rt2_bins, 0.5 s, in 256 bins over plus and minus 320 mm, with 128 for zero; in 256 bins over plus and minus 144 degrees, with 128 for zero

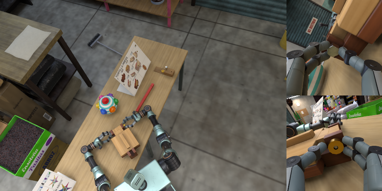R 588 -135 59, 1 100 0, 95 -1 -31, 29, tips 0 -23 145, 12 23 147, -12 24 147. L 592 23 55, -1 -100 0, -40 0 -91, 14, tips 0 16 145, 12 -15 146, -12 -15 146. Base. Camera -145 -68 1845, 43 -17 -88, -55 -83 -11

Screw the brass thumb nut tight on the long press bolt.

0 128 128 127 127 75 128 211 128 130 128 128 126 128 128 126 128 128 128 128 128 128 128 255 128 128 128 128 128 128 128 128 128 128 128 128
